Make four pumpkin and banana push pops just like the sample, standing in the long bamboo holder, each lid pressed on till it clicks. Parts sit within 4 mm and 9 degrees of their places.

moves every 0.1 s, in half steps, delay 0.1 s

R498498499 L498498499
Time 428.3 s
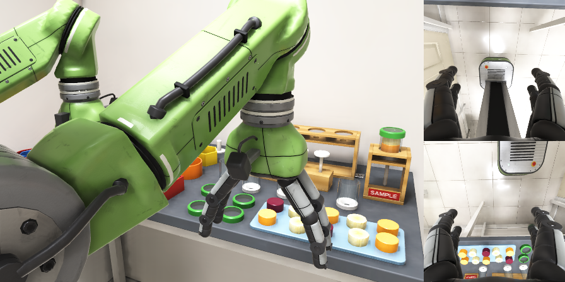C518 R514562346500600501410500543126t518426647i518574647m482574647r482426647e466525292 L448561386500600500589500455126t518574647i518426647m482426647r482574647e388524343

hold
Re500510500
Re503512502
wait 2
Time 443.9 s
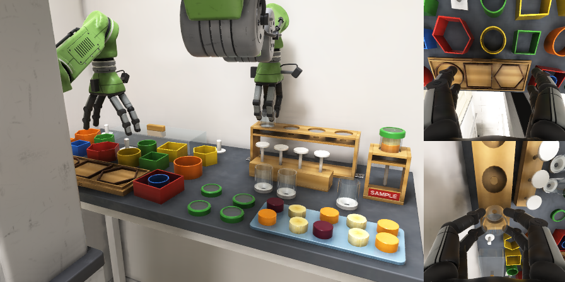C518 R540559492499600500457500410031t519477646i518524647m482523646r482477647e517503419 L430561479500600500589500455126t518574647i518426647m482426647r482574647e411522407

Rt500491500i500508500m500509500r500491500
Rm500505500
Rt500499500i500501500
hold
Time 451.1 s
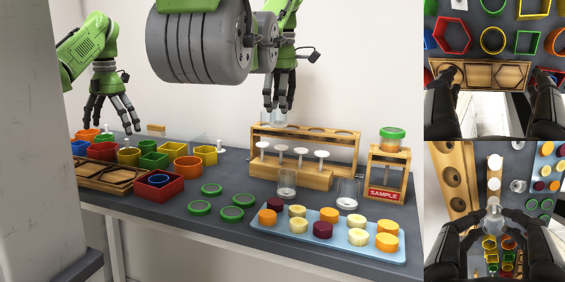C518 R543547464498600499457499410024t519480646i518520646m482521646r482479646e515505397 L430561479500600500589500455126t518574647i518426647m482426647r482574647e411522407

R544494570
R537504560
R528516545
R516524525
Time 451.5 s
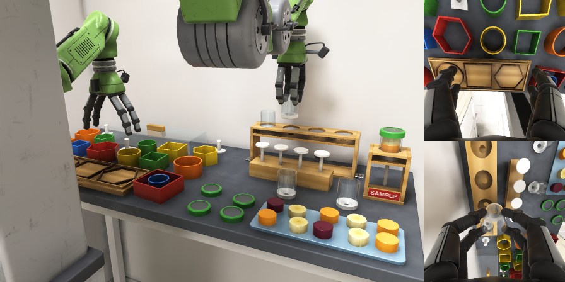C518 R553546480498600499457498410024t519480646i518520646m482521646r482479646e522499412 L430561479499600500589500455126t518574647i518426647m482426647r482574647e411522407

R508526509
R503524500
R500518497
hold
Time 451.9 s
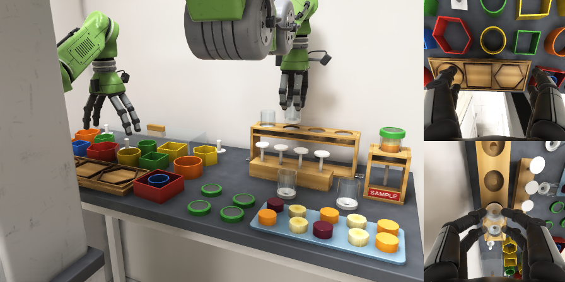C518 R556551484499600500457499410024t519480646i518520646m482521646r482479646e524500415 L430561479499600500589500455126t518574647i518426647m482426647r482574647e411522407

hold
hold
R498502499
R497504498
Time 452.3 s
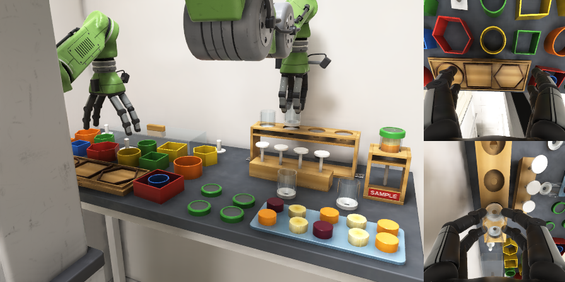C518 R556552484499600500457500410024t519480646i518520646m482521646r482479646e524501414 L430561479499600500589500455126t518574647i518426647m482426647r482574647e411522407

R497504498
R500504497
R500506497
R498508499
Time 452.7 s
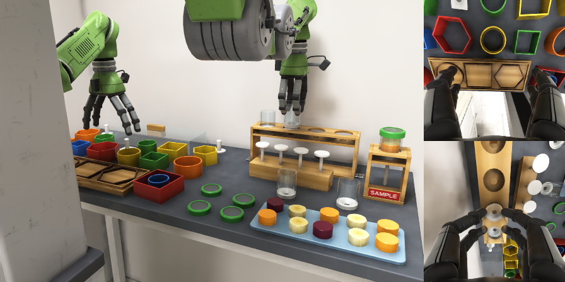C518 R556554484499600501457500410024t519480646i518520646m482521646r482479646e524502414 L430561479500600500589500455126t518574647i518426647m482426647r482574647e411522407

R498512499
R501514498t499510497i501486496m501484495r501515495
R500514497i501486496m501484495r501515495
R500512497i501486496m501484495r501515495
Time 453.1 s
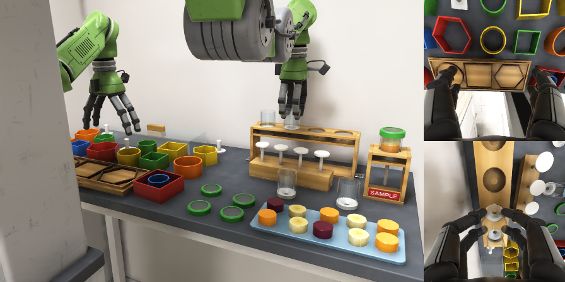C518 R556557484499600501457500410024t519480646i518520646m482521646r482479646e524503414 L430561479499600500589500455126t518574647i518426647m482426647r482574647e411522407

R498516496i501486495m501484495r501514495
R500516497i501485495m501484495r501513496
R500516497i501485495m501483494r501513496
Rt499508497i501485495m501483494r501513496
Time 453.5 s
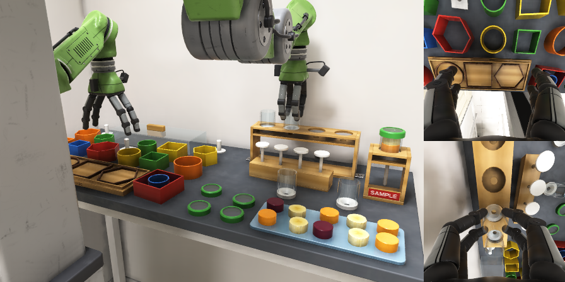C518 R555557484500600501457501410023t519481646i518520646m482522646r482480645e524504414 L430561479500600500589500455126t518574647i518426647m482426647r482574647e411522407

Ri501485495m501483494r501513496
Ri501485495m501483494r501514496
Ri501486495m501484494r501514495
R499496494i502486495m502484494r502514495
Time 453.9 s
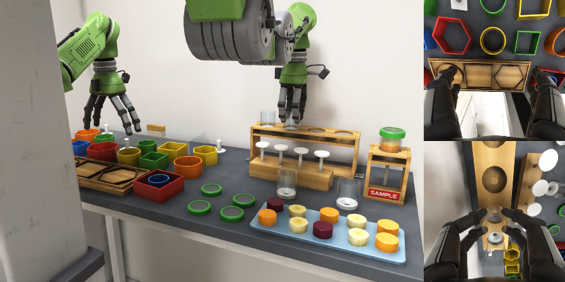C518 R556559484499600500457500410023t519481646i518520646m482521646r482479646e524504414 L430561479499600500589500455126t518574647i518426647m482426647r482574647e411522407

R498494496i502486495m502484494r502514495
R500490497i502486496m502484495r502514495
R501488498i502486496m502484495r502514495
R498488499i502486496m502484495r502514495
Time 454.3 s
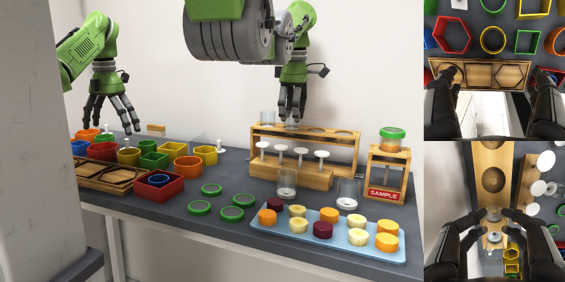C518 R556558484499600501457500410023t519481646i518519646m482521646r482479646e524504414 L430561479500600500589500455126t518574647i518426647m482426647r482574647e411522407

R498490499i502486495m502484494r502514495
Ri502486495m502483494r502514495
R500496497i502486495m502483494r502514495
Ri502486495m502484494r502515495
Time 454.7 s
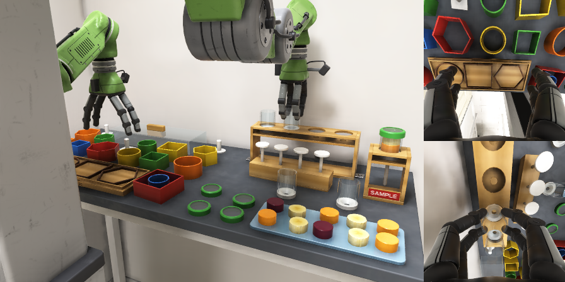C518 R555557484499600501457500410023t519481646i518519646m482521646r482479646e524503414 L430561479499600500589500455126t518574647i518426647m482426647r482574647e411522407

Ri502486495m502484494r502515495
Ri502486495m502484494r502515495
R498498496i502487495m502484494r502515495
Ri502487495m502484494r502515495
R498500496i502487495m502484494r502515495
R498502496i502487495m502484494r502515495
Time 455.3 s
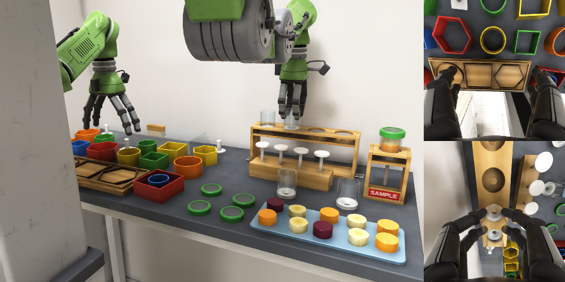C518 R555557484499600501457500410023t519480646i518519646m482521646r482479646e524503414 L430561479499600500589500455126t518574647i518426647m482426647r482574647e411522407

R498504499i502487495m502484494r502515495
R498504499i502487495m502484494r502515495
R498504499i502487495m502484494r502515495
R500506497i502487496m502484495r502515495
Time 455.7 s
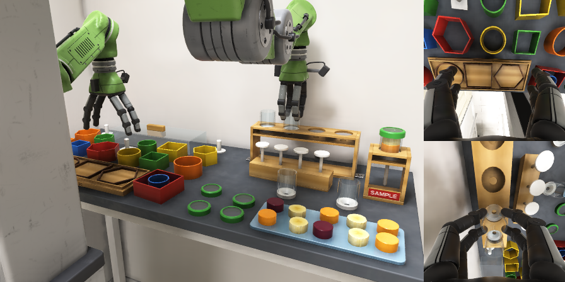C518 R555558484499600500457500410023t519480646i518519646m482521646r482479646e524504414 L430561479499600500589500455126t518574647i518426647m482426647r482574647e411522407

R500504497i502487496m502484495r502515495
R500502497i502487496m502484495r502515495
Ri502486495m502484494r502515495
Ri502486495m502484494r502515495
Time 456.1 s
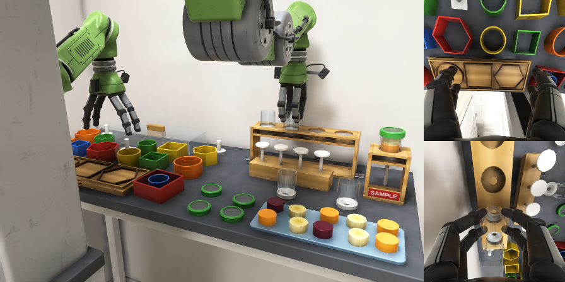C518 R555559484499600500457500410023t519481646i518519646m482521646r482479646e524504414 L430561479499600500589500455126t518574647i518426647m482426647r482574647e411522407

Ri502486495m502484494r502515495
Ri502487495m502484494r502515495
Rt499507498i502490497m502488496r502511497
Rt500502499i501497499m501496499r501504499
Rt500499500i500501500m500501500r500499500
Rt500499500i500501500m500501500r500499500
Rt500498500i500502500m500502500r500498500
Rt500498500i500502500m500502500r500498500
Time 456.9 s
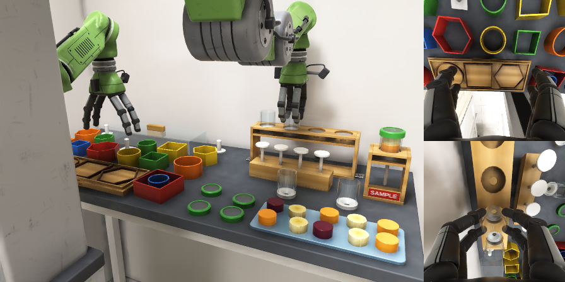C518 R555559484499600501457500410026t519479646i518521646m482523646r482477646e524504414 L430561479499600500589500455126t518574647i518426647m482426647r482574647e411522407

Rt500494500i500506500m500506500r500494500
Rt499490500i500510500m500509500r500490500
Rr500493500
R500500497
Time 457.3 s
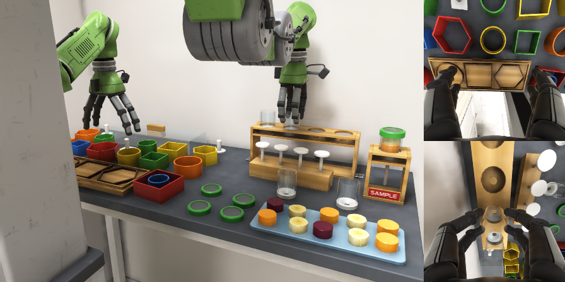C518 R555559484499600501457500410038t519473646i518526646m482528646r482472646e524504414 L430561479499600500589500455126t518574647i518426647m482426647r482574647e411522407

hold
hold
hold
hold
R500490497
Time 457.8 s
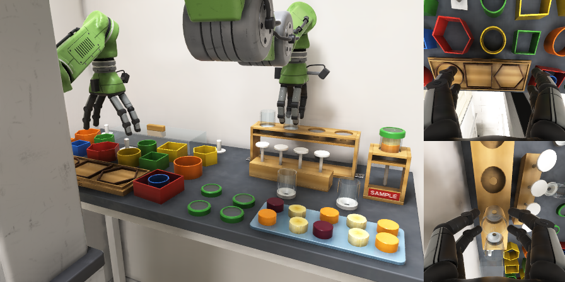C518 R555559483499600501457500410049t518468646i518532646m482532646r482468646e524505414 L430561479499600500589500455126t518574647i518426647m482426647r482574647e411522407

R500480497
R500472497
R499466494
R497454485
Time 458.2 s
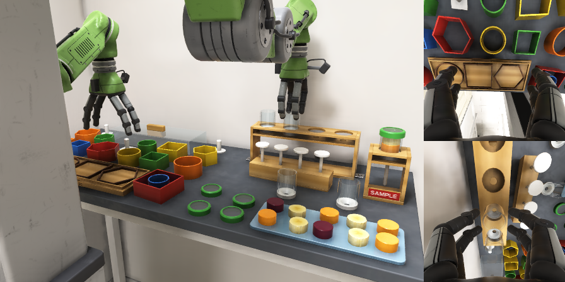C518 R555555483499600501457500410049t518468646i518532646m482533646r482468646e524503414 L430561479499600500589500455126t518574647i518426647m482426647r482574647e411522407

R491452470
R483470441
R474492416
R474506403
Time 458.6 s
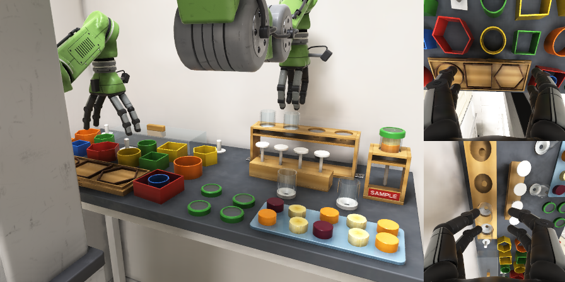C518 R553547474499600501457501410049t518468646i518532646m482533646r482468646e522502408 L430561479500600500589500455126t518574647i518426647m482426647r482574647e411522407

R475508399
R475512402
R476520405
R479534407
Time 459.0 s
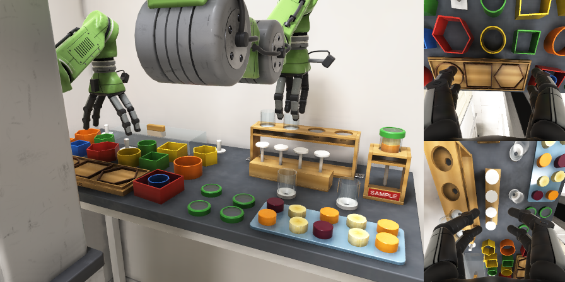C518 R548549453500600502457502410049t518468646i518532646m482533646r482468646e514509390 L430561479500600500589500455126t518574647i518426647m482426647r482574647e411522407

R481550417
R486568440
R490580464
R495572483e491532483
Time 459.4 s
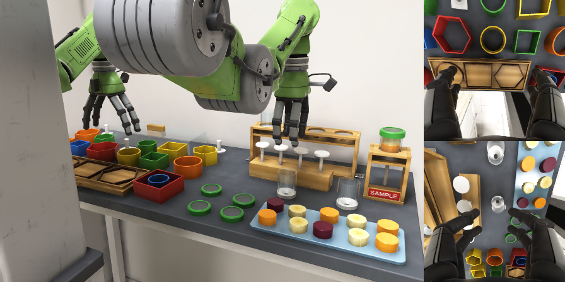C518 R544561438499600501457501410049t518468646i518532646m482533646r482468646e508517374 L430561479500600500589500455126t518574647i518426647m482426647r482574647e411522407

R498558496
R498540499
R497524498
R498512496
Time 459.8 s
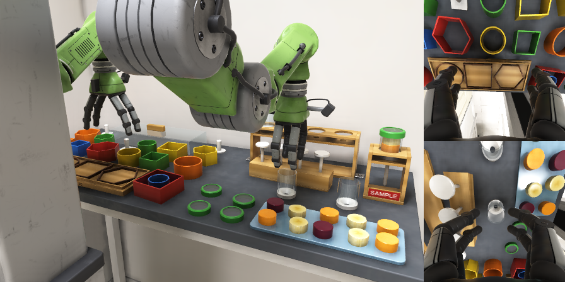C518 R544573437499600500457500410049t518468646i518532646m482533646r482468646e506522372 L430561479499600500589500455126t518574647i518426647m482426647r482574647e411522408

hold
hold
hold
R498504499m500499500
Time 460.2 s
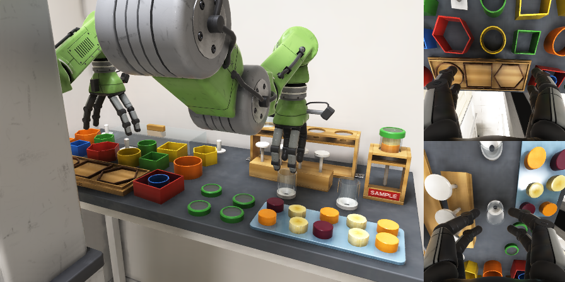C518 R544574437499600501457500410049t518468646i518532646m482533646r482468646e506523371 L430561479500600500589500455126t518574647i518426647m482426647r482574647e411522407

R497510498t500504499i500494499m500494499r500506499
R497516498t500501500i500499500m500499500r500501500
R497522498t500503500i500495500m500495500r500505500
R495528496t500499501i500502501m500501501r500498501
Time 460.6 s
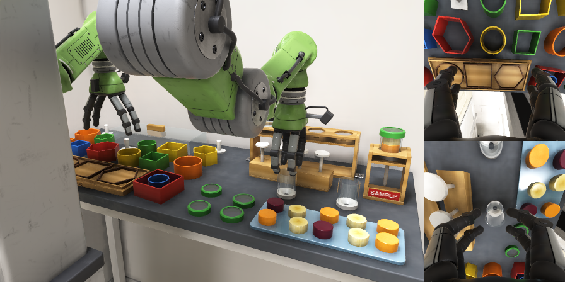C518 R543577437499600500457500410044t518469646i518530646m482530646r482471646e506524371 L430561479499600500589500455126t518574647i518426647m482426647r482574647e411522407

R495528496i500501501r500499501
R498520496t500500501m500502500
R501512496
hold
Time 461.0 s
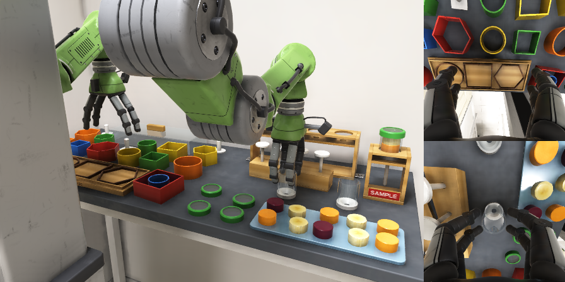C518 R543582436499600500457500410045t518469647i518530647m482530647r482470647e505527370 L430561479499600500589500455126t518574647i518426647m482426647r482574647e411522407

R498500499500502500500
hold
Rt500506500i500495500m500495500r500506500
hold
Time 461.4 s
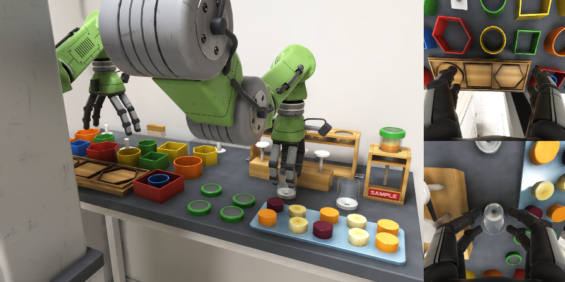C518 R543583436499600500457500410045t518470647i518530647m482530646r482470647e505527370 L430561479499600500589500455126t518574647i518426647m482426647r482574647e411522407

Rt500506500i500495500
Rt500506500i500495500m500495500r500506500
Rt500506500i500495500m500495500r500506500
Rt500506500i500495500r500506500
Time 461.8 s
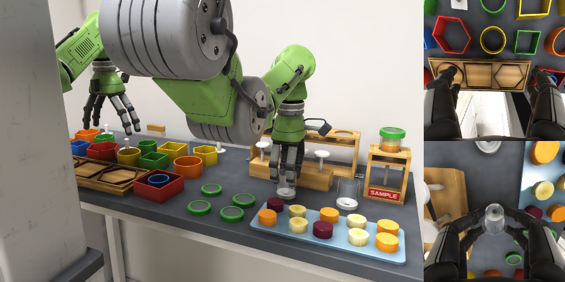C518 R543583436499600500457500410030t518478647i518524647m482525646r482477647e505527370 L430561479499600500589500455126t518574647i518426647m482426647r482574647e411522407

Rt500501499i500498500m500500501r500506500
Rt500504498i500495498m500496499r500505498
Rt500509497i500488496m500488496r500510496
Rt500513496i500482494m500481494r500515494
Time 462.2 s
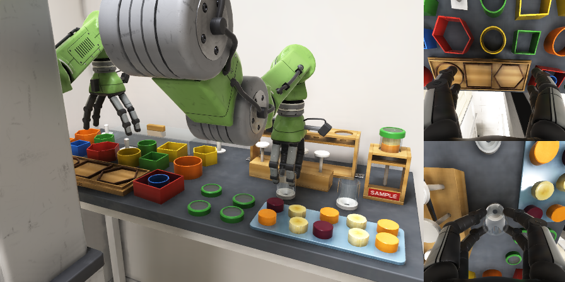C518 R543583436499600500457500410027t518480647i518523647m482524647r482480647e505527370 L430561479499600500589500455126t518574647i518426647m482426647r482574647e411522407

Rt500512496i500482494m500482494r500516494
hold
hold
R500492497
R500482497
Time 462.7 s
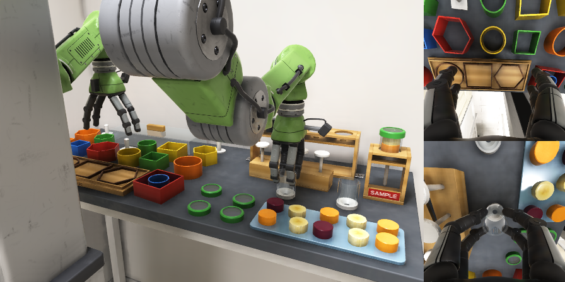C518 R543583436499600500457500410024t519482647i518522646m482522646r482481646e505527370 L430561479499600500589500455126t518574647i518426647m482426647r482574647e411522407

R500464497
R500448497
R498432499
R498418499
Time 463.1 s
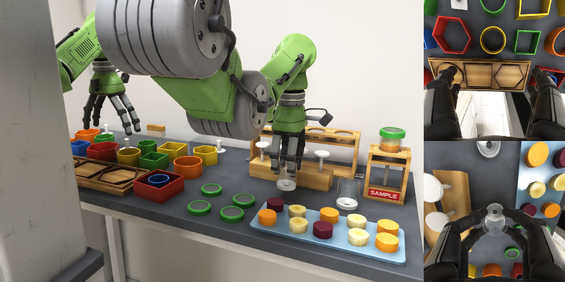C518 R543576436499600501457500410024t519482647i518522646m482522646r482481646e505524370 L430561479499600500589500455126t518574647i518426647m482426647r482574647e411522407

R506408505
R515408517
R526420535
R535436553
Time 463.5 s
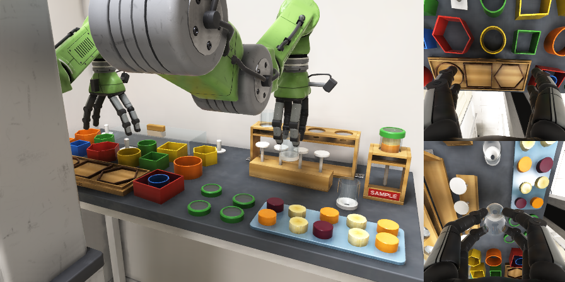C518 R544557438499600501457500410024t519482647i518522646m482522646r482481646e508515374 L430561479500600500589500455126t518574647i518426647m482426647r482574647e411522407

R547458567
R555478576
R558488579
R556492577
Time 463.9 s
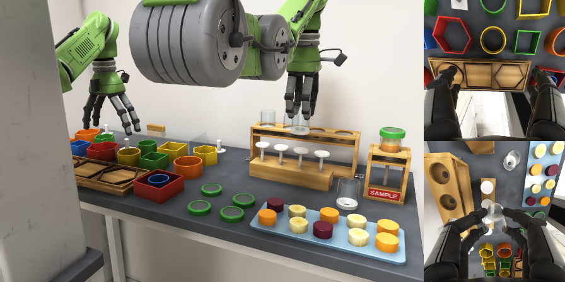C518 R554547452498600499457499410024t519482647i518521646m482522646r482481646e517506390 L430561479499600500589500455126t518574647i518426647m482426647r482574647e411522407

R554494573
R551496568
R541506558
R531518545
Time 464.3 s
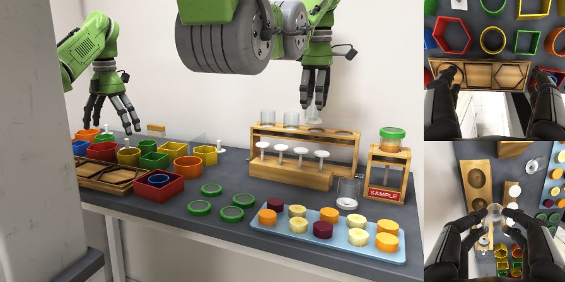C518 R566546469498600499457498410024t519482647i518521646m482521646r482481646e528500406 L430561479499600500589500455126t518574647i518426647m482426647r482574647e411522407

R519524525
R507524508
R500522500
R497516498
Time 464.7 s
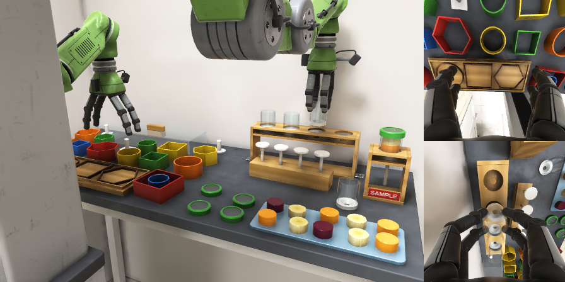C518 R571551476498600499457499410024t519482647i518521646m482521646r482481646e531500412 L430561479499600500589500455126t518574647i518426647m482426647r482574647e411522407

R497508498
hold
hold
hold
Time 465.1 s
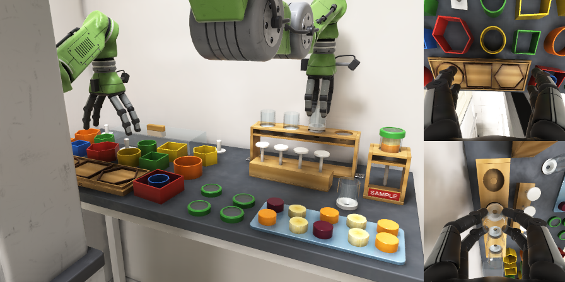C518 R571553476499600500457500410024t519482647i518521646m482521646r482481646e531501411 L430561479499600500589500455126t518574647i518426647m482426647r482574647e411522407

R500502497
R500504497
R500504497
R498504499
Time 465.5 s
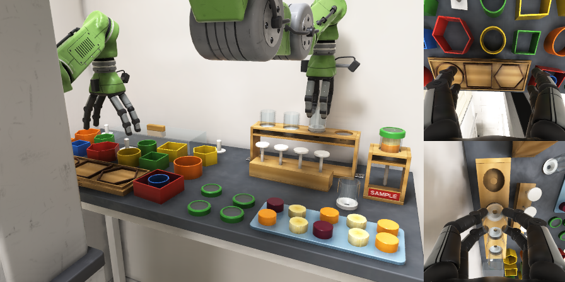C518 R571554476499600500457500410024t519482647i518521646m482521646r482481646e531502411 L430561479499600500589500455126t518574647i518426647m482426647r482574647e411522407

R498506499
R498508499
R500508497
R501506498
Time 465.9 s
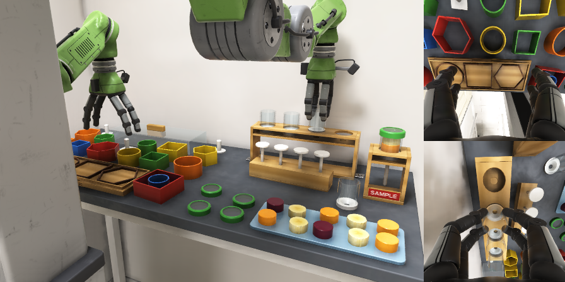C518 R571556476499600500457500410024t519482647i518521646m482521646r482481646e531502411 L430561479499600500589500455126t518574647i518426647m482426647r482574647e411522407

hold
hold
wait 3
R497496498
Rt499511496i501483494m501484494r501516494
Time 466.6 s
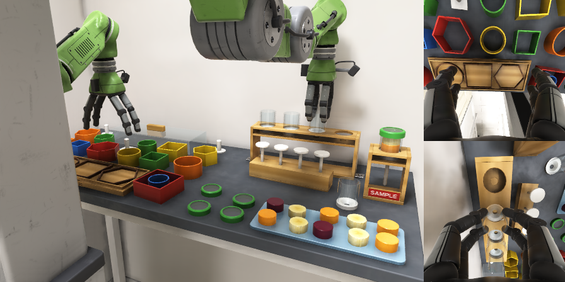C518 R571557476499600500457500410024t519482647i518521646m482521646r482481646e531503411 L430561479499600500589500455126t518574647i518426647m482426647r482574647e411522407

Ri501483494m501484494r501516494
Ri501483494m501484494r501516494
Ri501483494m501484494r501516494
Ri501483494m501484494r501516494
R498500499i501483494m501484494r501516494
Ri501483494m501484494r501516494
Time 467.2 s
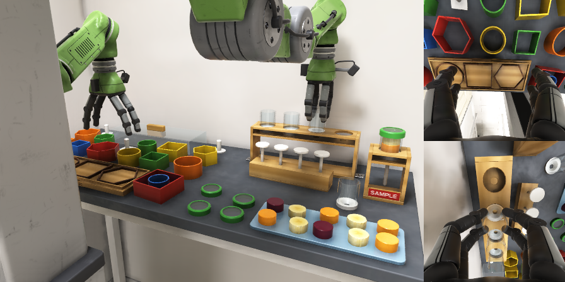C518 R571557476499600500457500410024t519482647i518521646m482521646r482481646e531503411 L430561479499600500589500455126t518574647i518426647m482426647r482574647e411522407

R497500498i501483494m501484494r501516494
R498502496i501484494m501484494r501516494
R498504496i501484494m501484494r501516494
R498504496i501484494m501484494r502516494
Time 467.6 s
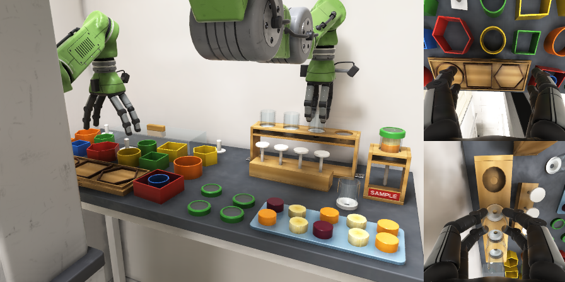C518 R571557476499600500457500410024t519482647i518521646m482521646r482481646e531503411 L430561479499600500589500455126t518574647i518426647m482426647r482574647e411522407

R500504497i502484494m502484494r502516494
R500506497i502484494m502484494r502516494
R498504499i502484494m502484494r502516494
R498504499i502484494m502484494r502516494
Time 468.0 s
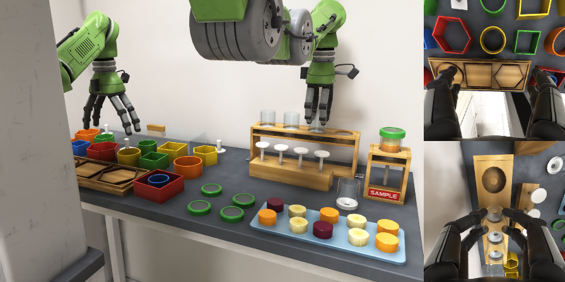C518 R571559476499600500457500410024t519482647i518521646m482521646r482481646e531504411 L430561479499600500589500455126t518574647i518426647m482426647r482574647e411522407

Ri502484494m502484494r502516494
Ri502484494m502484494r502516494
Ri502484494m502484494r502516494
Ri502484494m502484494r502516494
Rt499508497i501488496m501488496r501512496
Rt500503499i500496499m500496499r500504499
Rt500499500i500501500m500501500r500499500
Rt500499500i500501500m500501500r500499500
Rt500498500i500501500m500501500r500498500
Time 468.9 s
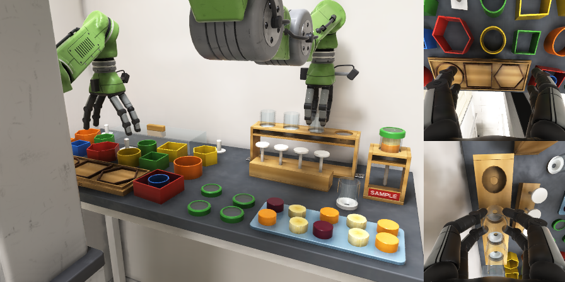C518 R571559476499600500457500410027t519480647i518523646m482523646r482480646e531504411 L430561479499600500589500455126t518574647i518426647m482426647r482574647e411522407

Rt500498500i500502500m500502500r500498500
Rt500493500i500506500m500506500r500494500
Rt500487500i500512500m500512500r500488500
Rt500490500i500509500m500510500r500490500
Ri500504500m500505500r500494500
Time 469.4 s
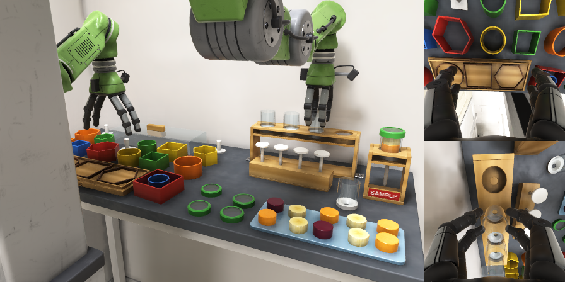C518 R571559476499600500457500410045t519470647i518531646m482531646r482471647e531504411 L430561479499600500589500455126t518574647i518426647m482426647r482574647e411522407

Rm500500501
Rm500498500
hold
Rm500499500
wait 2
R498490499
R498482499
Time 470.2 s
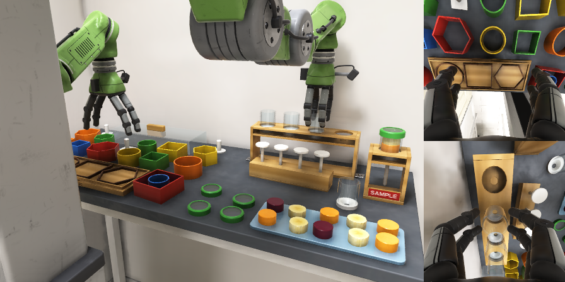C518 R571559476499600500457500410049t519467647i518533646m482532647r482468647e531504411 L430561479499600500589500455126t518574647i518426647m482426647r482574647e411522407

R498476499
R498470496500498500500
R499456489500496500500
R500450474500496500500
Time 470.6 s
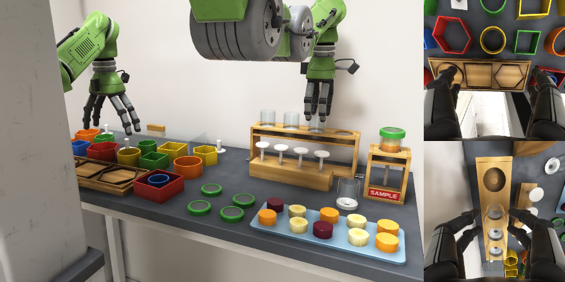C518 R571554476499600501457500410049t519467647i518533646m482532647r482468647e531502411 L430561479499600500589500455126t518574647i518426647m482426647r482574647e411522407

R502466446500492500500
R502488420500490500500
R506500405499490502500
R507506404497488500500
